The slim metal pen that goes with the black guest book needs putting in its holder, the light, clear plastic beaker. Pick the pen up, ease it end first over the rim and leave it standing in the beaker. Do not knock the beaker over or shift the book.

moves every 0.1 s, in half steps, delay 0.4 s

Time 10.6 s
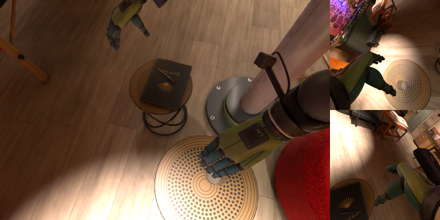C568 R460619364500600501410501456096t515488623i521606624m504606625r487607622l472604602e546580429 L526607269499600500590500544096t515512623i521394624m504394625r487393622l472396602e628585295

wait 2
Li501500500r500511501l500502501
Li502500500m501500500r500542494l502524507
Lm502500500r502564467l506554496
Lr503552448l507562468
Li501500500r502525456l504538454
Ll502512462
Lr500500495l500500484
Lr500499495l501500495
hold
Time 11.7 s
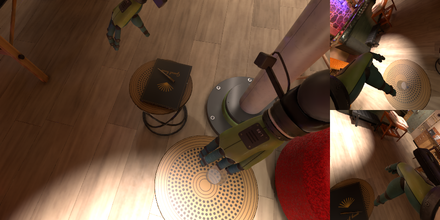C568 R460619364500600501410501456096t515488623i521606624m504606625r487607622l472604602e546580429 L526607269499600500590500545096t515512623i523394624m506394625r490461575l478462577e628585295

Ri501500500r500489501l500498501
Ri502500500m501500500r500458494l502476507 Ll500500499
Rm502500500r502436467l506446496
Rm502500500r503448447l507438468
Ri501500500r502475456l504462454
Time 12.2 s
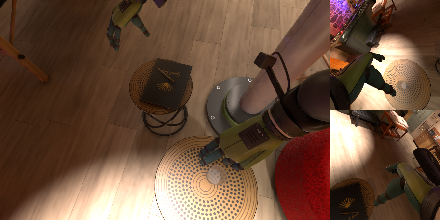C568 R460619364500600501410501456096t515488623i521606624m504606625r487606622l472604602e546580429 L526607269499600500590500544096t515512623i524395624m506394625r490460567l479461560e628585295

Rr501496479l502488462
Rl500500484
Ri500498501r500501495l501500494
R504506502t500506501i500491501m500494500
R508516506t500511501i500486501m500488500
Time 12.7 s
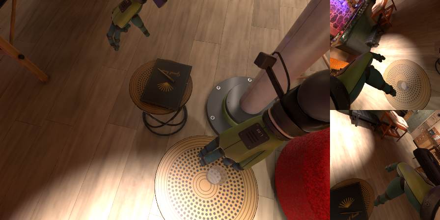C568 R460619364500600501410501456096t515488623i523605624m506606625r490539572l478538570e546580429 L526607269499600500590500544096t515512623i524395624m506394625r490460566l479461560e628585295

R516536513500498500500t500511501i500488500m500488500
R525556519t500506500i500497500m500490500
R533574525500498500500t500506500i500498500
R539584527t500505501i500497500m500498500
R540588530500496500500t500514501i500492500m500495500r500500497l500501498
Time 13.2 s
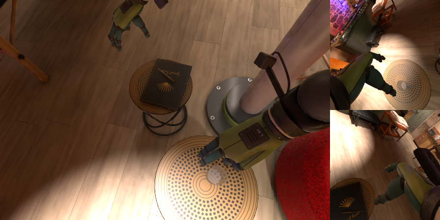C568 R462622365500600501410500456085t515496624i524594626m506598625r490540567l479539559e549580431 L526607269499600500590500544096t515512623i524395624m506394625r490460566l479461560e628585295

R542588530t500503500i500501500m500499500r500500499l500500501
R540586530499498502500t500508499i500498500m500495499r500501498l500500499
R540588530497498501500t500494499i500504500m500502500r500500501l500500501
R538586529498496499500
R542588530500496500500i500502500
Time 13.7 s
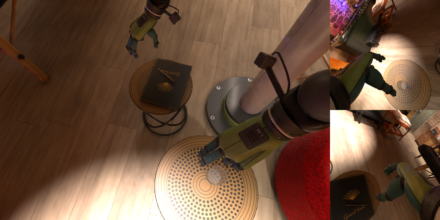C568 R471644372501600501412501453065t515508625i524587626m506589625r490540565l479539558e559583436 L526607269499600500590500544096t515512623i524395624m506394625r490460566l479461560e628585295

R537586526
R534592523500498500500
R522586516
R511578509
R507564503
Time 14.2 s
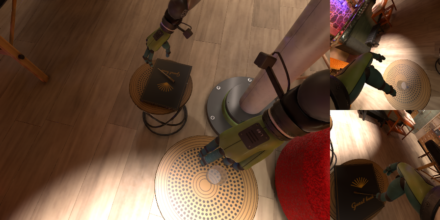C568 R483668380500600500413500451071t515504624i524590626m506590625r490540566l479539559e566585438 L526607269499600500590500544096t515512623i524395624m506394625r490460566l479461560e628585295

R502544501
R500522500
R500508500
hold
hold
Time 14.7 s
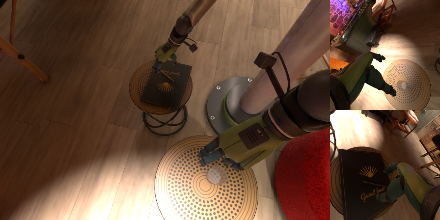C568 R487689383500600500413500450071t515504624i524590626m506590625r490540566l479539559e560585430 L526607269499600500590500545096t515512623i524395624m506394625r490460566l479461560e628585295

Rt500502500i500501500
R501506503500498500500t500506500i500496500m500495500
R502516505t500506500
R501526509t500506500m500495500
R501534509t500505500i500496500m500495500
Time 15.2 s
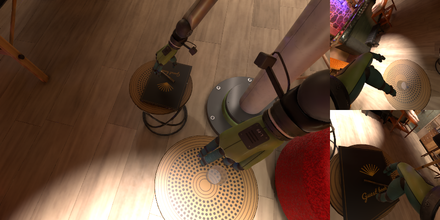C568 R487691383500600500414500450071t515504624i524590626m506590625r490540566l479539559e559585429 L526607269499600500590500544096t515512623i524395624m506394625r490460566l479461560e628585295

R502530505t500505500i500496500m500495500
R498520504t500504500i500496500m500495500
Rt500504500i500496500m500495500
Rt500504500i500495500m500495500
Rt500504500i500495500m500495500
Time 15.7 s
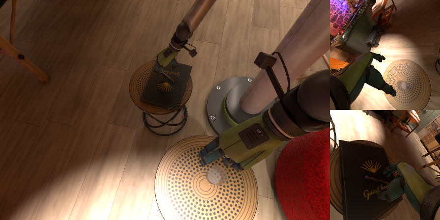C568 R488697385500600500414500449056t515512624i523584626m506583625r490540566l479539559e552582424 L526607269499600500590500545096t515512623i524395624m506394625r490460566l479461560e628585295

Rt500503500i500495500m500495500
Rt500503500i500494500m500495500
Rt500503500i500494500m500495500
R500502500t500504500i500494500m500495500
Rt500504500i500494500m500495500
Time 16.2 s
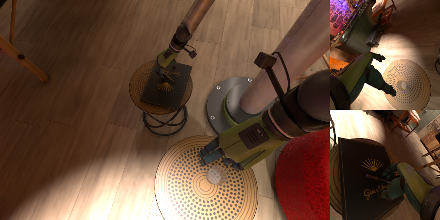C568 R487698386500600500414500449043t515518624i523577626m506575625r490540566l479539559e549581423 L526607269499600500590500544096t515512623i524395624m506394625r490460566l479461560e628585295

R500502500t500504500i500494500m500495500
Rt500504500i500494500m500495500
Rt500504500i500494500m500495500
Rt500504500i500494500m500495500
Rt500504500i500494500m500495500
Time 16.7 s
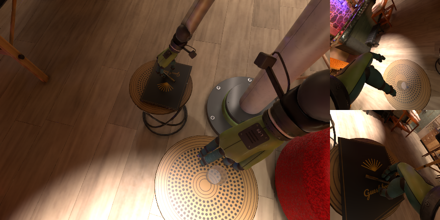C568 R488699386500600500414500449029t515523624i523568626m506567625r490540566l479539559e549581422 L526607269499600500590500544096t515512623i524395624m506394625r490460566l479461560e628585295

Rt500504500i500494500m501495500
Rt500504500i500494500m501495500
Rt499505500i500493500m500494500
Rt499505500i500493499m500494499
Rt500505500i500495499m500494499
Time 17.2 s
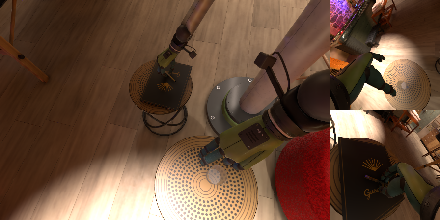C568 R487699386500600500414500449015t516528624i524559626m506560626r490540566l479539559e549581422 L526607269499600500590500544096t515512623i524395624m506394625r490460566l479461560e628585295

Rt501504499m500498499
Rt501510497i499496498m499497498r500501498l500500498
Rt502515494i498493497m499494496r500500497
Rl501500497
R501498498t501515495i497491497m500492497r500500497 Lt500497501i500506501m500503500
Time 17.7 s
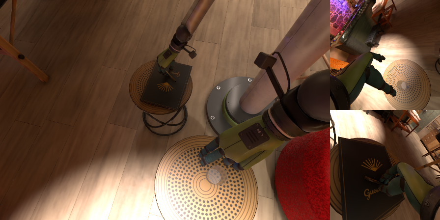C568 R487699386500600500414500449007t515531625i524552626m507555626r490540566l479539559e549581422 L526607269499600500590500544096t515512623i524395624m506394625r490460566l479461560e628585295

R501490498r500500497l501501498 L500502504504500502500t500492501i500511501m500508500
R503476499m499493497l501501498 L504506512507500505500t500488501i500514501m500512500
R505450493494500498500r500500497l500500498 L506512522511498509500t500489500i500512500m500512500
R506428485489500495500l500500498 L507518529517498511500t500489500i500511500m500512500
R511416474486502492500 L509522536521500513500t500487500i500511500m500512500e537504511
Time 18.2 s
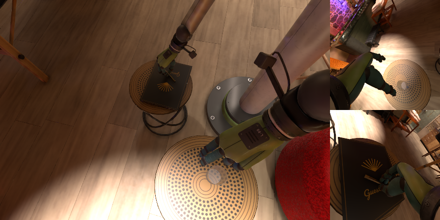C568 R488698385500600500414500449005t515533624i524552626m507554625r490540562l479540556e550582423 L526608269499600501590500544095t515509624i524401625m506397625r490460566l479461560e628585295

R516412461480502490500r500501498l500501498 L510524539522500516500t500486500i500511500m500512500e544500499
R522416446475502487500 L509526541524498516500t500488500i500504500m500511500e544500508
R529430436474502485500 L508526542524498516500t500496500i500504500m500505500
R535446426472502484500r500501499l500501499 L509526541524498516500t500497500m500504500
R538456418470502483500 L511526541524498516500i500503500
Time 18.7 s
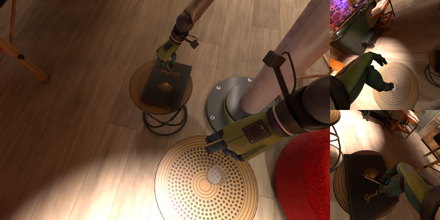C568 R490679379505599490413499450005t515533624i523552626m506554625r490540559l479540553e564584439 L528612278488598517589503545056t515489624i524420626m506417625r490460566l479461560e637586298

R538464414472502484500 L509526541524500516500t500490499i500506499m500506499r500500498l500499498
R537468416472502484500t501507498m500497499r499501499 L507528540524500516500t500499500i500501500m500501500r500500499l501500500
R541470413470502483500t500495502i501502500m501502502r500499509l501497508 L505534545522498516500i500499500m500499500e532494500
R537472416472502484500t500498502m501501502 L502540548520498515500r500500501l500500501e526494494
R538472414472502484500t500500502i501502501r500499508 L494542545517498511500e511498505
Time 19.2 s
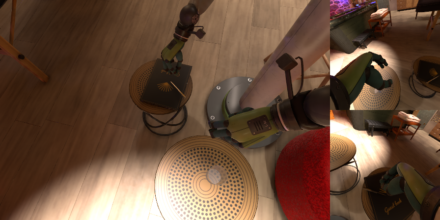C568 R500664358518592465412499452000t515540622i522548625m506549623r490541557l478542551e566584441 L530619290474589538588506547042t515482624i524425625m506425625r490460566l478461559e646587305

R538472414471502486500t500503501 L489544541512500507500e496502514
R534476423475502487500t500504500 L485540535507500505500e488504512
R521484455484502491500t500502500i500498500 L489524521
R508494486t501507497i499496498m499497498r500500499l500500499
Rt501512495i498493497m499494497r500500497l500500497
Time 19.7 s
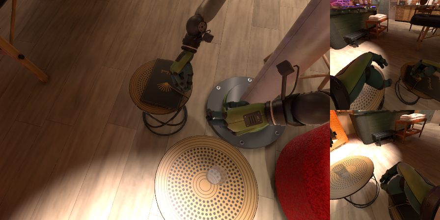C568 R511655333530575441411499454000t515539624i524551626m507550625r490540566l479539559e565586433 L529630303463577552587508550043t515482624i524424625m506424625r490460566l478461559e651586306

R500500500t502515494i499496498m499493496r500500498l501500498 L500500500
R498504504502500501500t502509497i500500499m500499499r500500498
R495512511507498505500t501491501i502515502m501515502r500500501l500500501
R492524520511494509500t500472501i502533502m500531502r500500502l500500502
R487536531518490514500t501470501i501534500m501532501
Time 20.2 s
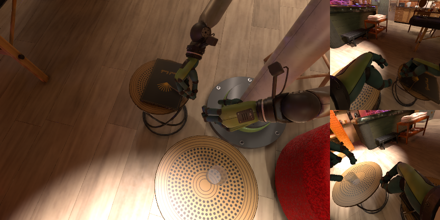C568 R513653327532570436411500455000t514541624i523547625m506549624r490540564l479539557e565586431 L527633306462576553586508550043t515482624i524424625m506424625r490460566l478461559e650587307

R486544538524490516500t500476500i499520499m499522499r500500502
R485550541526488520500i499510498
R484552543526488520500i499504499
R482552542526488520500
R485552541526488520500t500499500
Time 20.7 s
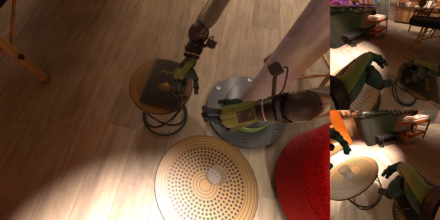C568 R511661334528580448414498450052t515514625i525581626m507582626r490540566l479539559e563585431 L527633306463576553586508550043t515482624i524424625m506424625r490460566l478461559e649587307

R485552541528488520500
R485550541526488520500
R485552541526488520500
R485552541527490518500
R486550538525490517500
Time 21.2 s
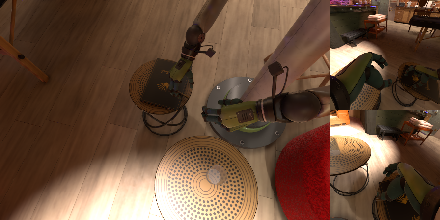C568 R506676347517595473421497439061t515509625i524584625m506585625r490540566l479539559e562585429 L527633306463576553586508550043t515482624i524424625m506424625r490460566l478461559e649587307

R489542532520492515500
R493526523513494510500
R495514511508496506500
hold
hold
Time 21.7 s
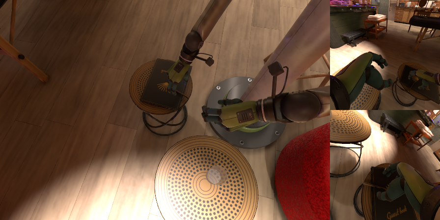C568 R502690358503600497428500431061t515509625i524584625m506585625r490540566l479539559e561586422 L527633306463576553586508550043t515482624i524424625m506424625r490460566l478461559e649587307

hold
hold
R503506499500496500500t500503500i500496500m500497500
R503512499500490500500t500505500i500495500m500495500
R501516498498488499500i500495500
R503518497498490499500t500504500i500495500m500495500
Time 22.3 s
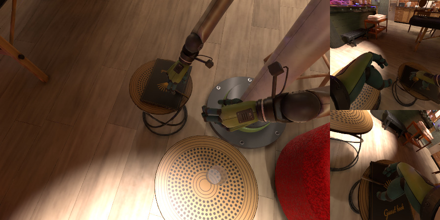C568 R501692360500600500429500429061t515509625i524584625m506585625r490540566l479539559e561586421 L527633306463576553586508550043t515482624i524424625m506424625r490460566l478461559e649587307

R505520498500490500500t500504500i500495500m500495500
R504522502500492500500t500504500i500495500m500495500
R498520506t500504500i500495500m500495500
R493512506t500504500i500496500m500495500
Rt500504500i500496500m500495500
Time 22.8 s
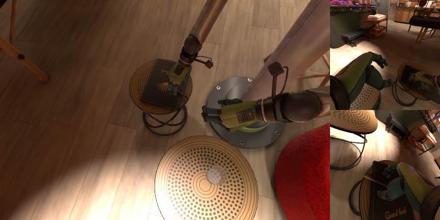C568 R503696359500600500436500424049t515514625i524578625m506579625r490540566l479539559e551582418 L527633306463576553586508550043t515482624i524424625m506424625r490460566l478461559e649587307

Rt500505500i500496500m500495500
Rt500505500i500496500m500495500
Rt500505500i500496500m500495500
R500502500t500505500i500496500m500495500
Rt500505500i500496500m500495500
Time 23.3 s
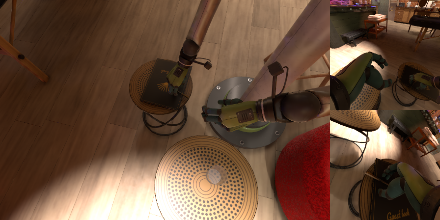C568 R502699360500600499437500422035t515520625i523570625m506570625r490540566l479539559e545579412 L527633306463576553586508550043t515482624i524424625m506424625r490460566l478461559e649587307

Rt500505500i500496500m500495500
R500502500t500505500i500496500m500495500
Rt500505500i500496500m500495500
Rt500505500i500496500m500495500
Rt500505500i500495500m500495500
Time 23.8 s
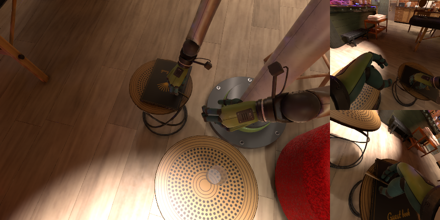C568 R502699360500600500437500422022t515527625i523565625m506563625r490540566l479539559e544579411 L527633306463576553586508550043t515482624i524424625m506424625r490460566l478461559e649587307

Rt500505500i500495500m500495500
Ri500495500m500499500
Rt500501499i500495500
Rt500507498i500498499m500497498r500500499
Rt501513496i499496498m500494497r500500497l500501498
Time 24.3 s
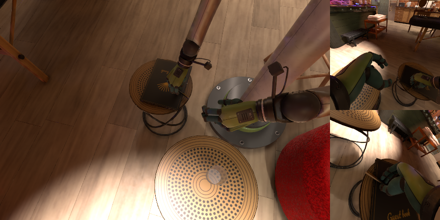C568 R501699360500600500437500422008t515534625i524558625m506556626r490540566l479539559e544579410 L527633306463576553586508550043t515482624i524424625m506424625r490460566l478461559e649587307

Rt501518494i498495497m500492496l500500497
Rr500500497
Rt501515495i499493497r500500497l501500498
Rm499491496r500500497l501501498
R510500498r500500497l501501498
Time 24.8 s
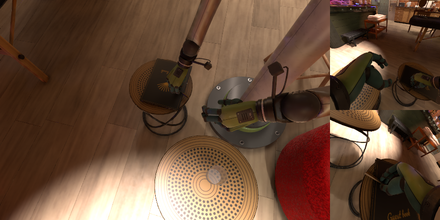C568 R502699360500600500437500422006t515535625i524556625m506556625r490540564l479539558e544579410 L527633306463576553586508550043t515482624i524424625m506424625r490460566l478461559e649587307

R515494495501500498500
R501478498r500500497l500500498
R489464500498500499500e542520556 L498500499
R491460501496502500500 L498502499501502498500
R494460500494504498500r500501498l500501498 L498502499
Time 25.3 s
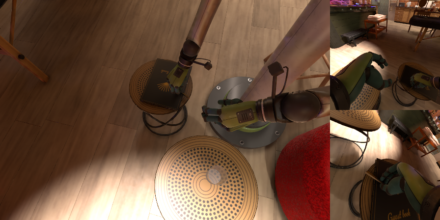C568 R503699360501600500437500422005t516536624i524556625m507555625r490540560l479540554e546580413 L527633306463576553586508550043t515482624i524424625m506424625r490460566l478461559e649587307

R497454497493504495500
R504434486489506491500 L496500500501502498500
R507416477484510487500r499501499l500501499 L494502500502504496500
R509420469479514483500 L493504497502504494500
R514432462475514481500 L493502497502504494500
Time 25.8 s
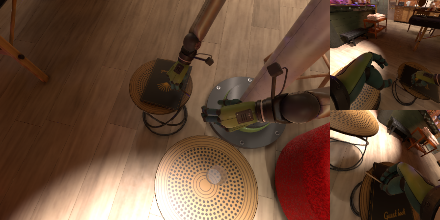C568 R502690359503600497436500423005t516536624i524556625m507555625r491541557l479540552e557584426 L527633306464576553587507549043t515482624i524424625m506424625r490460566l478461559e649587306

R518444456475514481500t502515495r500502500 L490502498504504495500
R517456453476514479500 L490504498504506495500
R517466453476514479500 L490504498503506493500
R516468450474514480500 L490504498503506493500
R518472451475514481500 L492504499502506494500
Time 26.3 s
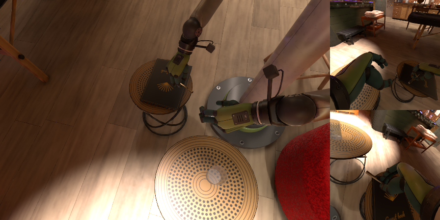C568 R505670350515596478428496431005t516536624i524556625m507555625r490542556l478542551e563585435 L525633306469577556589503546043t515482624i524424625m506424625r490460566l478461559e645587303

R518472451476514479500 L493502497502506494500
R520472452476514479500 L492502499
R519474454475514481500 L494502500502502496500
R519474454475514481500e504502486 L496502500502504496500
R516478457479512483500e498500488
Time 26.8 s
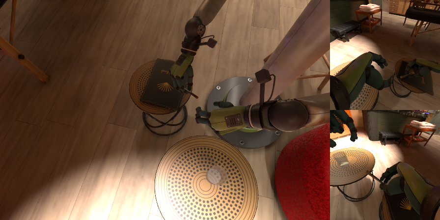C568 R510660336527584454418495443005t516536625i524556625m507555625r490543556l478542551e565586431 L523634305476577560591496541043t515482624i524424625m506424625r490460566l478461559e640586299

R511482468486510488500e500502489 L498502499501502498500
R510488482490506492500
R504494491
hold
R500500500
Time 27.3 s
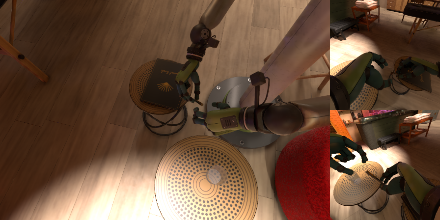C568 R515652323534567434411499454005t516536625i524556625m507555625r490543556l478542551e566587427 L522635305480576561592493538043t515482624i524424625m506424625r490460566l478461559e637586297

hold
L498502504t500496500i500504500m500503500
L494506510499498502500t500494500i500505500m500505500
L491512516497498501500i500505500
L492518518t500495500i500505500m500505500
L494518515t500496500i500505500m500505500
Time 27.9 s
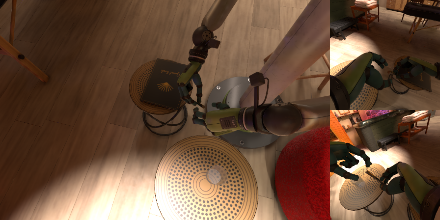C568 R516651321534564431410500456005t516536625i524556625m507555625r490543556l478542551e566587427 L522635305481576562592492538042t515482624i524425625m506424625r490460566l478461559e637586297

L497510507t500496500i500505500m500505500
Lt500496500i500505500m501505500
L500500500t500496500i500505500m501505500
Lt500496500i500505500m500505500
Lt500496500i500505500m500505500
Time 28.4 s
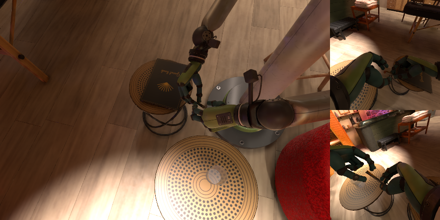C568 R516651321534564431410500456005t516536625i524556625m507555625r490543556l478542551e566587427 L520639309480577561592493539028t515475624i524432625m506432625r490460566l478461559e635587301

Lt500496500i500506500m500505500
Lt500496500i500506500m500505500
Lt500495500i500506500m500505500
Lt500495500i500506500m500505500
Lt499495500i500506500m500501500
